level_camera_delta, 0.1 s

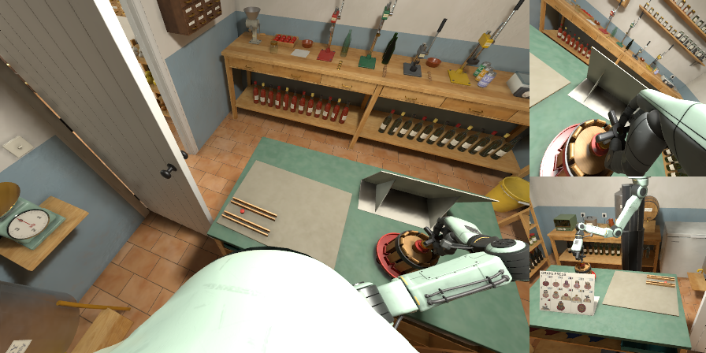R 588 705 246, 1 100 1, 43 -1 90, 14, tips 23 33 129, 23 78 131, 8 54 76, -13 51 68. Base. Camera 944, 0 80 59, 100 0 0

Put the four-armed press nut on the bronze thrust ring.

R499506500500501502487t501508497i502490496m500500500r500500500 B500500500
